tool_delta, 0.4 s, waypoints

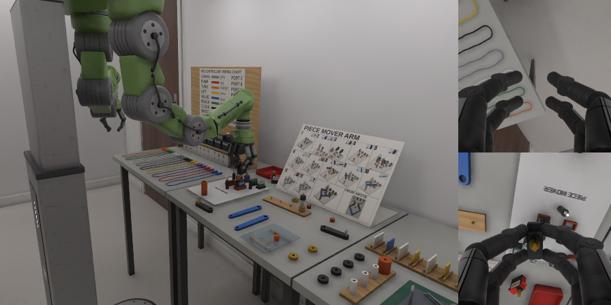R 58 364 1194, 0 100 -1, -79 1 61, 14, tips 18 -14 146, 18 15 146, -18 15 146, -18 -15 146. L -561 285 1521, 0 100 0, -98 0 -21, 30, tips 18 23 147, 18 -23 147, -18 -23 146, -18 23 147. Base. Camera 480, 0 25 97, 100 -2 0

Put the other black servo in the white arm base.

R475569520499499526486t500521490i500469483m500470483r500531483 L500500500500500500499t500500500i500500500m500500500r500500500 B500500500
